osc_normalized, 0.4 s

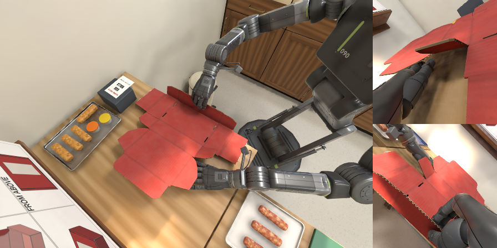R 566 -109 906, 15 15 -98, 62 76 21, 0, tips 13 39 123, 20 52 125, 4 50 125, -13 47 121, -27 49 109. L 669 166 828, 39 -16 -91, -84 34 -42, 30, tips 56 -104 74, 27 -144 97, 4 -153 102, -18 -145 98, -40 -123 85. Base. Camera 759 287 1539, -13 -46 -88, -96 29 -1

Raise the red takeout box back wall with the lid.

[0.000, 0.000, 0.000, 0.000, 0.000, 0.000, 1.00, 0.006, 0.001, 0.000, 0.003, 0.007, 0.005, 0.000, 0.000, 0.000, 0.000, 0.000, 0.000, 0.000, 0.000, 0.000, 0.123, -0.081, -0.019, 0.001, 0.004, -0.142, 0.38, 0.000, 0.000, 0.000, 0.000, 0.000, 0.006, 0.000, 0.000, 0.000, 0.000, 0.000, 0.000, 0.000, 0.000, 0.000, 0.000, 0.000, 0.000]
